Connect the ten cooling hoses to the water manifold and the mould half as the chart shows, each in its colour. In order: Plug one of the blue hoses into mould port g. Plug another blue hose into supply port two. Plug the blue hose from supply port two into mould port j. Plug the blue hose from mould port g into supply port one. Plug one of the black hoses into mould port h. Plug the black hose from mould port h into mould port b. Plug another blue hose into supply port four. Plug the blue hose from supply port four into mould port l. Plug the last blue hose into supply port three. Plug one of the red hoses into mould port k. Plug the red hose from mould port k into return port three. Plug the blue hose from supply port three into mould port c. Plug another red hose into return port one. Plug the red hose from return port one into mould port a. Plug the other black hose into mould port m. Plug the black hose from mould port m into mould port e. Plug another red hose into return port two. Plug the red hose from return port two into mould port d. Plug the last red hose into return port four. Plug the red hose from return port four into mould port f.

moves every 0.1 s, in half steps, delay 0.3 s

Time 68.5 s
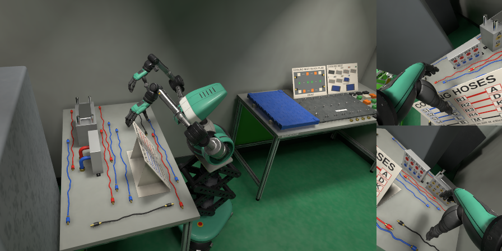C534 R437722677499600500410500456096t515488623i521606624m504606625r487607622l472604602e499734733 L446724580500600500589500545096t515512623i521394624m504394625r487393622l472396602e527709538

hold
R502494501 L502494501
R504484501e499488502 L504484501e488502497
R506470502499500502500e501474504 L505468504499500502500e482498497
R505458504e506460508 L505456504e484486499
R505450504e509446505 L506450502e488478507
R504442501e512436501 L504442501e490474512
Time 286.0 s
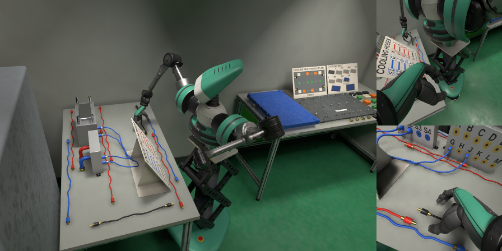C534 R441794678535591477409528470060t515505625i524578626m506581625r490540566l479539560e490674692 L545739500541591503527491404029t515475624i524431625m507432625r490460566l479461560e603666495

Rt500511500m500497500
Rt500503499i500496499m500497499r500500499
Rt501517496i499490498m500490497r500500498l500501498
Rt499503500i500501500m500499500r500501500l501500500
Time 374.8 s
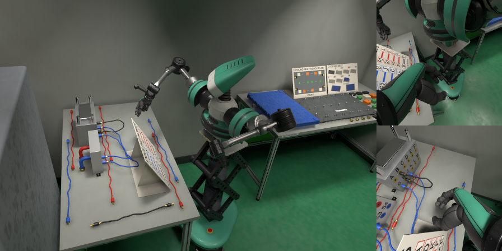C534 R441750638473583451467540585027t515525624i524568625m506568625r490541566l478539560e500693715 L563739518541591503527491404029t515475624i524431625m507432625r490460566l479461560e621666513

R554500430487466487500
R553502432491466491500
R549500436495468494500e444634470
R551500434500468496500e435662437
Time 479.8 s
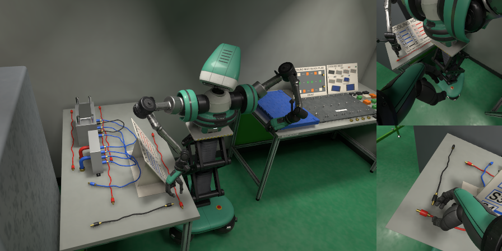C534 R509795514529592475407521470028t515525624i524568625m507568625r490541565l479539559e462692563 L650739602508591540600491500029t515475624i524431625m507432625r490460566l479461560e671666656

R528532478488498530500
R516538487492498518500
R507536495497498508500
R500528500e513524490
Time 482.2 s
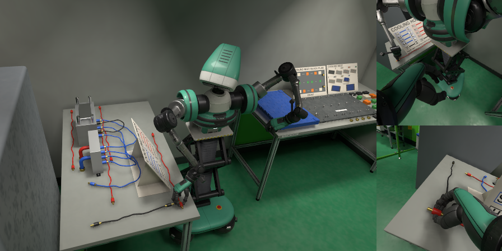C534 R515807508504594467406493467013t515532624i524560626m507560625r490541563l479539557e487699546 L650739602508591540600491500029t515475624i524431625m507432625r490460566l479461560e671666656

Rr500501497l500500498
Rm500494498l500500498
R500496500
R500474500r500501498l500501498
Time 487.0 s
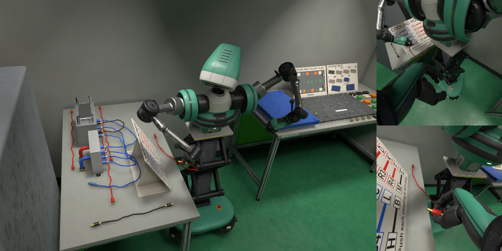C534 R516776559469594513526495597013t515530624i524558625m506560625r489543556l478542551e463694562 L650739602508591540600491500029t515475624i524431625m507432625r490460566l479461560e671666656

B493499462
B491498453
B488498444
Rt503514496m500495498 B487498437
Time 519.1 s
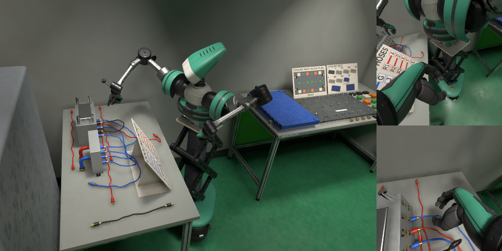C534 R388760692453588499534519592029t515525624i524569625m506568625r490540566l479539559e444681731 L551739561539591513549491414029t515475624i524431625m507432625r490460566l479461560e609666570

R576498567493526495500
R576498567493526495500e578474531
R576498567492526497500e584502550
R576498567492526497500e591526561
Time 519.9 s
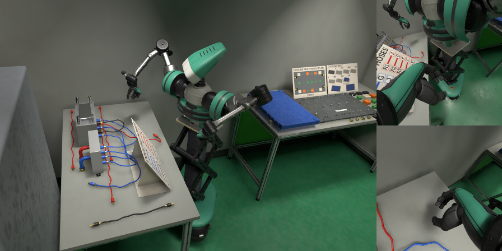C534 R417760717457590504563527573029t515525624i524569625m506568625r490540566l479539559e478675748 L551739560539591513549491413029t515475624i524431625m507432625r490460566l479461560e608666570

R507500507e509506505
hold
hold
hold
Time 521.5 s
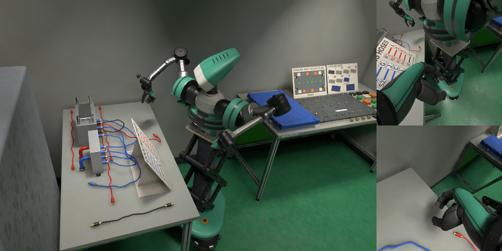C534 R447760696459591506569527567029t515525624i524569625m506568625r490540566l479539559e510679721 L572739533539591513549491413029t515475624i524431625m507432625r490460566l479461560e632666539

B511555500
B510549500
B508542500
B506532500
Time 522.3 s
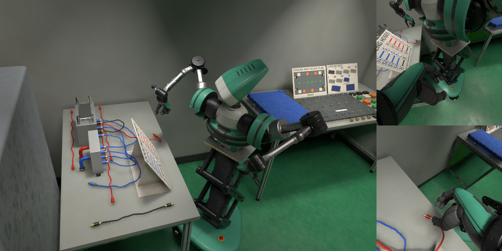C534 R473759662458591506569527567029t515525624i524569625m506568625r490540566l479539559e534679690 L599740498539591513549491413029t515475624i524431625m507432625r490460566l479461560e656666508

hold
hold
hold
R501522496
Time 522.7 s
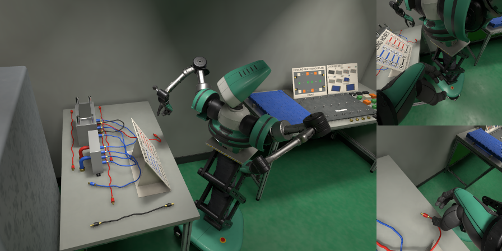C534 R474760661459591506569527567029t515525624i524569625m506568625r490540566l479539559e535679689 L599739498539591513549491414029t515475624i524431625m507432625r490460566l479461560e657666507

R496550497500502500500
R494578497
R494592497500502500500
R499600496e432530495
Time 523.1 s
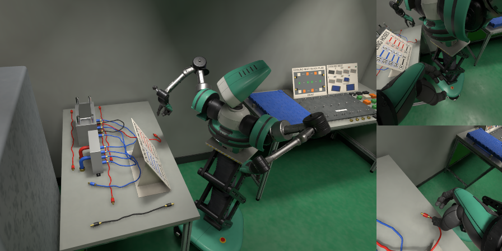C534 R474765660458591506569527566029t515525624i524569625m506568625r490540566l479539559e531679689 L600739497539591513549491413029t515475624i524431625m507432625r490460566l479461560e657666507

R500596498e436534495
R502578498e447530493
R502556500e463522493
R502530500
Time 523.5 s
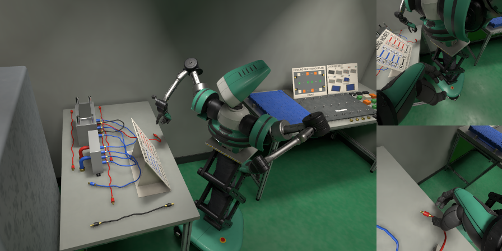C534 R473782660459591506570527566029t515525624i524569625m506568625r490540566l479539559e517685688 L599739498539591513549491413029t515475624i524431625m507432625r490460566l479461560e657666507

hold
hold
hold
R492506503507500493500
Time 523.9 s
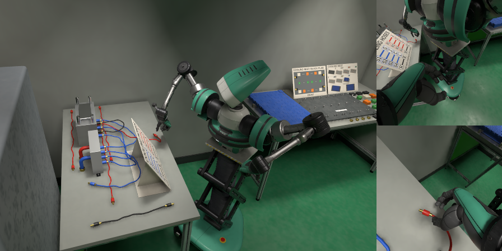C534 R473793660459591506570528566029t515525624i524569625m506568625r490540566l479539559e512688687 L600739498539591513549491413029t515475624i524431625m507432625r490460566l479461560e657666507

R483516506514500486500
R473524506521498479500
R469528506524498475500
R471536506524498473500
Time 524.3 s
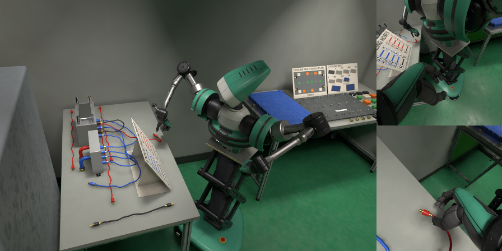C534 R472794661463592510571521567029t515525624i524569625m506568625r490540566l479539559e508690686 L600739498539591513549491414029t515475624i524431625m507432625r490460566l479461560e657666507

R475540507523498477500
R485540504516500486500
R494538501507500495500
R500530502
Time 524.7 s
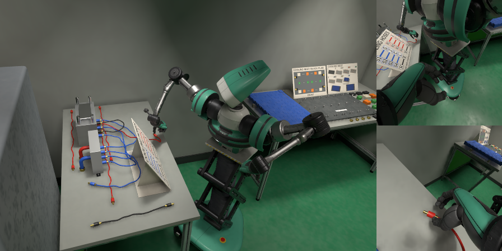C534 R467800663478595523572500569029t515525624i524569625m506568625r490540566l479539559e494701680 L599739498539591513549491413029t515475624i524431625m507432625r490460566l479461560e657666507

R502520500
R500510500
hold
hold
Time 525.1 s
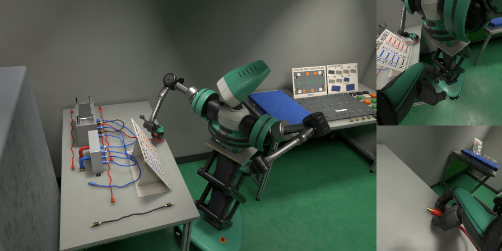C534 R466807663482594528572493569029t515525624i524569625m506568625r490540566l479539559e490706677 L600739498539591513549491413029t515475624i524431625m507432625r490460566l479461560e657666507

hold
Rt499502500i500499500m500498500
Rt499504500i500496500m500496500
R500502502m500496500
Rt499504500i500496500m500496500
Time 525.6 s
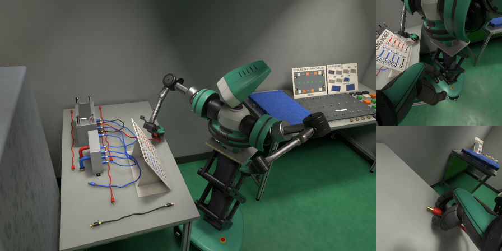C534 R465808663482594528572493569027t515526624i524569625m506568625r490540566l479539559e490706677 L600739498539591513549491413029t515475624i524431625m507432625r490460566l479461560e657666507

Rt499504500i500496500m500496500
Ri500496500m500495500
Rt500504500i500496500m500495500
Rt500499500i500496500m500501500
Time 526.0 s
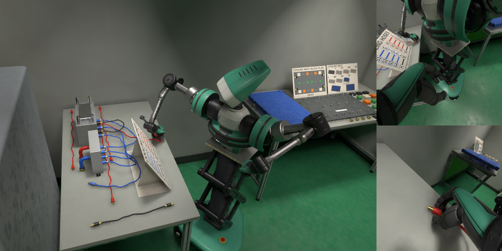C534 R465808663482594528572493569018t515530624i524564625m507563625r490540566l479539559e490706677 L600739498539591513549491413029t515475624i524431625m507432625r490460566l479461560e657666507

Rt500504499i500499500m500499500
Rt500511497i499497499m499496498r500500498l500501498
Rt501518494i499494497m499492496r500500497l501500497
Rt501518494i499492497m499491496l501501497
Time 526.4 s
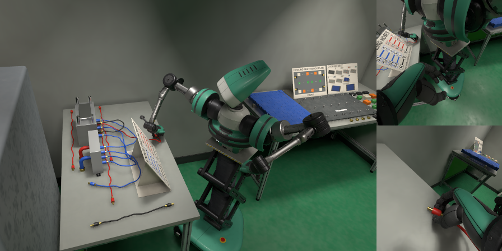C534 R465808663482594528572493569016t515530624i524561626m507562625r490540566l479539559e490706677 L600739498539591513549491413029t515475624i524431625m507432625r490460566l479461560e657666507

Ri499491497m500490496r500500497l501501497
R500500498r500500497
Rl500500498
Rr500500497l500500498
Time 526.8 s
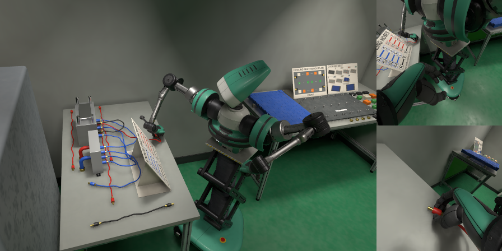C534 R465808663482594528572493569013t515533624i524561625m506561625r490540563l479540556e490707677 L600739498539591513549491413029t515475624i524431625m507432625r490460566l479461560e657666507

Rt501511497i499494498m499493498l500500498
Rr500501497l500501498
Rt501512496l500501498
R500498498t502516495i498493498m499492497r500501498
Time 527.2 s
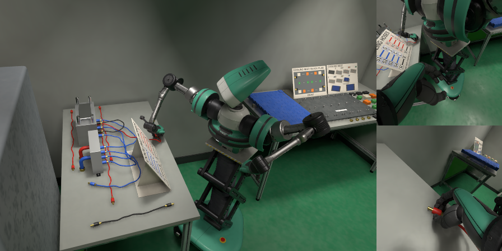C534 R465808663482594528572493569013t515532624i524561625m507561625r490540559l479540553e490706677 L600739498539591513549491413029t515475624i524431625m507432625r490460566l479461560e657666507

R505486497t502518494i498492497m499491496l500501499
R509468495t501514496i499493498m499492497r499501499
R519446493t501511497i499494498m500493497
R526428487r499501499
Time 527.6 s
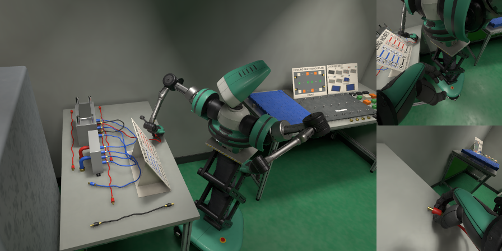C534 R466806663482594528572493569013t515533624i523561625m506561625r490541557l478542551e490706677 L600739498539591513549491413029t515475624i524431625m507432625r490460566l479461560e657666507

R519406491t501513496r500501499e541460526
R507392495t501515496i499493498m499492497e548460529
R500386500t501517494i499492497m499491496e550450521
R500386502e546434506
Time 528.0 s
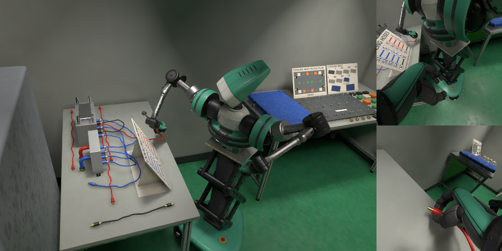C534 R470792661482594528572493569013t515532624i523561625m507561625r490542556l478542551e497698681 L600739498539591513549491413029t515475624i524431625m507432625r490460566l479461560e657666507

R498382502e544420492
R498382500e545412482
R498382500e548408472
R496382499e550420473
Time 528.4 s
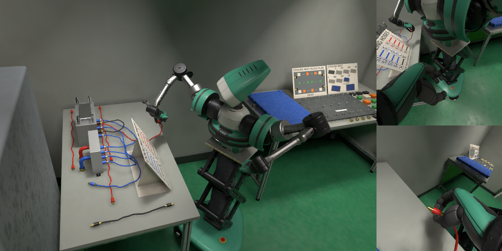C534 R470765661482594528572494569013t515532624i523561625m506560625r490543556l478542551e507685683 L600739498539591513549491413029t515475624i524431625m507432625r490460566l479461560e657666507

R488384496500498498500e545448484
R475390494498494498500
R451400487498486498500
R430416482498480498500
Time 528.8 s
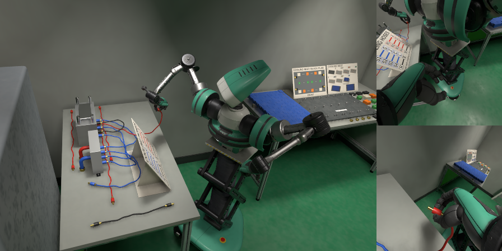C534 R469744661482594528571493570013t515532624i523561625m506560625r490543556l478542551e517670679 L600739498539591513549491413029t515475624i524431625m507432625r490460566l479461560e657666507

R411442476498474498500e461484464
R395466471498470498500e450478451
R389484469498468498500e445482444
R387494468496468497500e443492446
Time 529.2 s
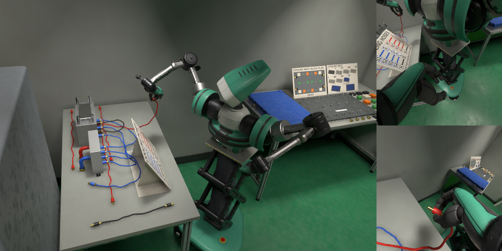C534 R457727657480595524562493579013t515532624i523561625m506560625r490543556l478542551e514667675 L600739498539591513549491413029t515475624i524431625m507432625r490460566l479461560e657666507

R385500470496466497500e442506454
R385502470496466499500e439518459
R385504470498466500500
R387502468498464500500
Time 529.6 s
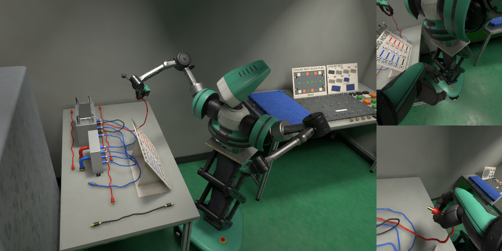C534 R434724650479596517542493590013t515532624i523561625m506560625r490543556l478542551e502665664 L600739498539591513549491413029t515475624i524431625m507432625r490460566l479461560e657666507

R395502459498462498500
R409500445498462498500
R436500424498460498500
R464500408498460498500
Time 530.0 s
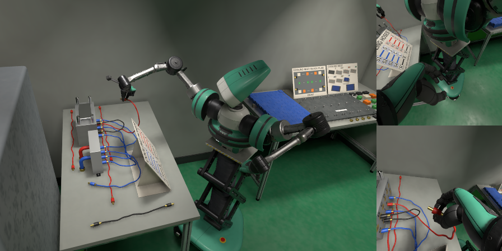C534 R409725641478597509515494599013t515532624i523561625m506560625r490543556l478542551e490670655 L600739498539591513549491413029t515475624i524431625m507432625r490460566l479461560e657666507

R496502398498460498500
R516510395498464498500e495496479
R526530401498468498500e492502483
R524554412498474498500
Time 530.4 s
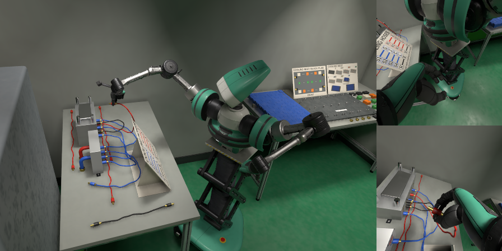C534 R403725625479598504491494599013t515532624i523561625m506560625r490543556l478542551e485670645 L599739498539591513549491413029t515475624i524431625m507432625r490460566l479461560e657666507

R517582438500480498500
R509602463500488498500
R504614486
R502616498
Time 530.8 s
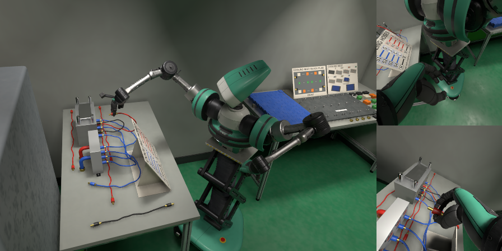C534 R407738605480598500471494595013t515532624i523561625m506560625r490543556l478542551e483671640 L600739498539591513549491413029t515475624i524431625m507432625r490460566l479461560e657666507

R502616502
R502610502
R502592502
R500566500
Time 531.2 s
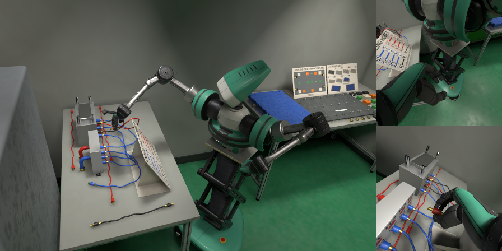C534 R408759604481598500470494595013t515533624i523561625m506560625r490543556l478542551e478678636 L600739498539591513549491413029t515475624i524431625m507432625r490460566l479461560e657666507

R500534500
hold
Rt501512497i499495499m500494498
hold
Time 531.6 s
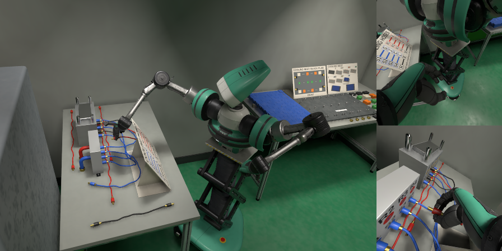C534 R408774604481598499470494595013t515532624i523560625m506560625r490543556l478542551e475684633 L599739498539591513549491413029t515475624i524431625m507432625r490460566l479461560e657666507

hold
hold
hold
R487504494497498504500
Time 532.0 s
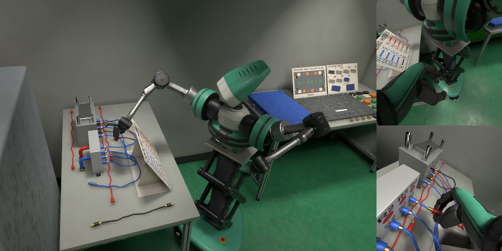C534 R408774604480598499470495595013t515532624i523561625m506561626r490543556l478542551e475684633 L600739498539591513549491413029t515475624i524431625m507432625r490460566l479461560e657666507

R471510488497498508500
R456516482496498512500
R446518478496496516500
R448516479496496514500t501514495i499494498m499492496
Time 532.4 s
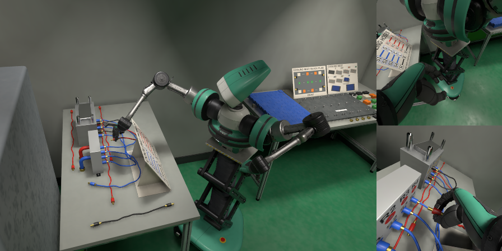C534 R405775603478598498469495595013t515532624i523561625m506561626r490543556l478542551e474685631 L600739498539591513549491413029t515475624i524431625m507432625r490460566l479461560e657666507

R454510482496498512500t502516495i499493498m499491496
R465506487t502518494i499492497
R475502490m500491496
R483498494t501515495i499493498m500492497
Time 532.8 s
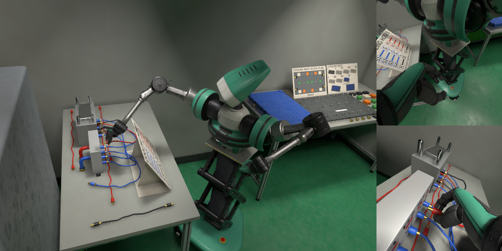C534 R393778598469595495468495595013t515533624i523561625m506561625r490543556l478542551e472690625 L600739498539591513549491413029t515475624i524431625m507432625r490460566l479461560e657666507

R488498496t501512496i500495498m500493497
Rt502513496i500494498
Rt503515495m500492496
Rt504517494i499493498m500492496
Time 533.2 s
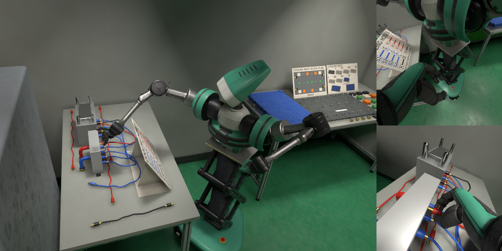C534 R391778598469595495468494595013t514532624i523560625m506561625r490543556l478542551e471692622 L600739498539591513549491413029t515475624i524431625m507432625r490460566l479461560e657666507

Rt504518494m500491497
R498500500
R512500504m499491496
R529500510
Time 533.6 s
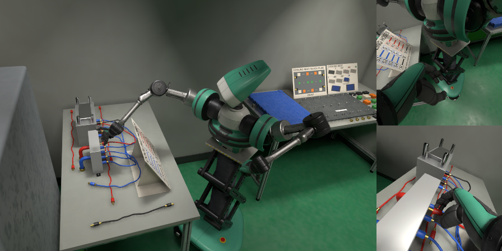C534 R391778597469595495468495594013t514533624i524560625m506561625r490543556l478542551e471692622 L600739498539591513549491413029t515475624i524431625m507432625r490460566l479461560e657666507

R550500517t503515495m499492496
R560500520t502512496i499495498m500494497e510476548
R544498514t502514496i498494498m500493497e505488535
Rt502516495i498493498e502496514
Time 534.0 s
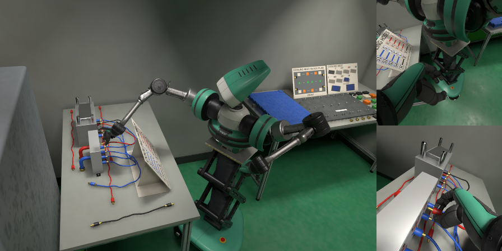C534 R396779599469595495468495594013t515532624i524560625m506560625r490543556l478542551e472689625 L599739498539591513549491413029t515475624i524431625m507432625r490460566l479461560e657666507

Rt502515495
R498502500t502512496i499494498m500494497
hold
hold
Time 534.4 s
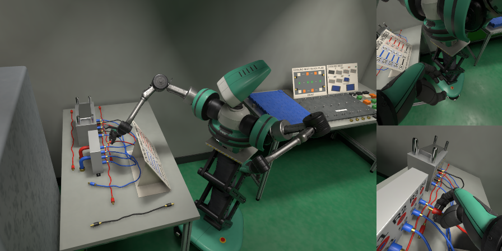C534 R402778601468595495468495594013t515532624i523561625m506560625r490543556l478542551e473687630 L600739498539591513549491414029t515475624i524431625m507432625r490460566l479461560e657666507

R486496496497496504500m500495498
R473496490497492508500
R463496487497492510500
R461498487497494508500
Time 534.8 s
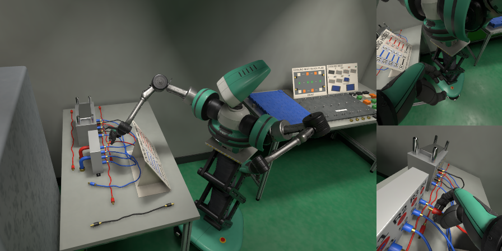C534 R400778601468594494467495594013t516532624i523561625m506560625r490543556l478542551e473687630 L600739498539591513549491413029t515475624i524431625m507432625r490460566l479461560e657666507

R467498489497496506500
R479498493
R487498494
R490498497
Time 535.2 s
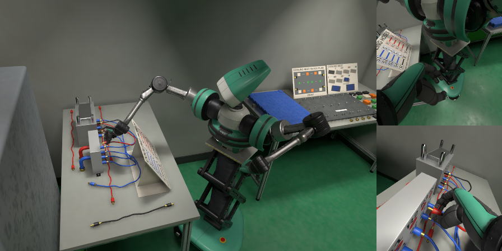C534 R392778598463592490463495593013t516532624i523561625m506560625r490543556l478542551e472689627 L599739498539591513549491413029t515475624i524431625m507432625r490460566l479461560e657666507

R494498497
hold
hold
hold
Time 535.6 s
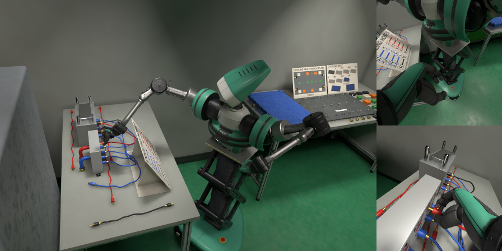C534 R391778597463592490463495593013t515532624i523561625m506560625r490543556l478542551e472690626 L600739498539591513549491413029t515475624i524431625m507432625r490460566l479461560e657666507

R494500499500506500500t501515495i500493498m499493497
R490500497500510500500t501517495i499492498m499492497
R489500494500508500500t502519494
R487500494500506500500t504521493i498491497m500490496
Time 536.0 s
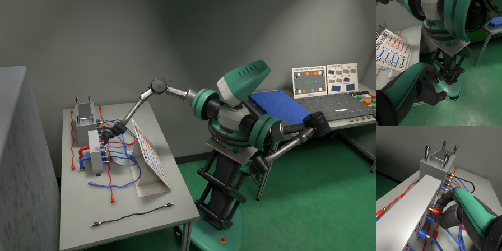C534 R390778597463592491465495594013t514532624i524560625m506560625r490543556l478542551e472690625 L600739498539591513549491413029t515475624i524431625m507432625r490460566l479461560e657666507

R488500496500502500500t506523491i499490496m500488494
R492500497500498502500t507524491m500487494
hold
hold
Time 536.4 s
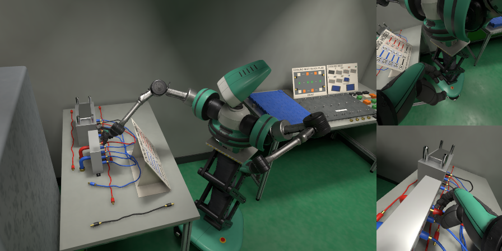C534 R389778596463592493468495595012t513533624i523559625m506561625r490543556l478542551e471692622 L600739498539591513549491413029t515475624i524431625m507432625r490460566l479461560e657666507

R496500497500498500500
hold
hold
R498500500t504519494i498492498m499490496
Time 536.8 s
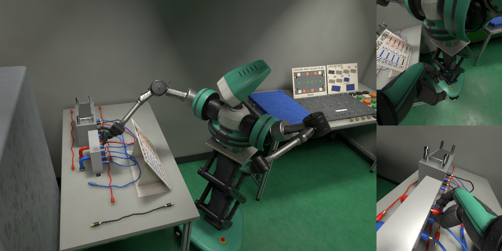C534 R389778596462592492467495594012t514533624i524559625m507561625r490543556l478542551e471692623 L600739498539591513549491413029t515475624i524431625m507432625r490460566l479461560e657666507

R502500500498502500500t501506498i499497499m500497499
R506500503495508503500t500499500i500501500m500501500
R510502503491516505500t500499500m500501500
R513504506487524508500t500499500i500502500m500502500
R517504508483530510500t500498500i500502500m500502500
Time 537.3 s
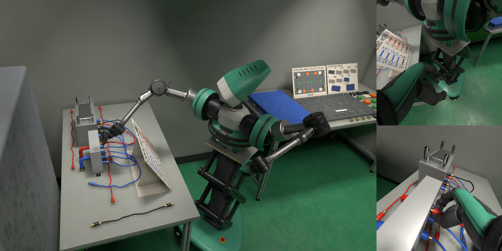C534 R389778596462592492468495595014t514532624i524560625m507561626r490543556l478542551e471692623 L600739498539591513549491414029t515475624i524431625m507432625r490460566l479461560e657666507

R519502509480534511500t500497500i500503500m500503500
R519502509482534512500
R517504506484534514500r500500501l500500501
R515506506486532514500i500502500m500501499r500500503l501498503
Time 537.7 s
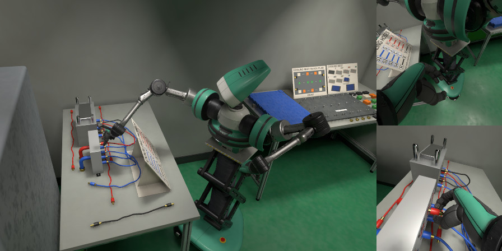C534 R391779598455589490486504599019t514529624i524562625m507564626r490543556l478542551e471691624 L600739498539591513549491413029t515475624i524431625m507432625r490460566l479461560e657666507

R514504504488528512500m499501499r500499503l500499503
R512502504493520509500r500497504l501497503
R506500503495510503500t501500500r500498504l501498503
R502500502l501498503
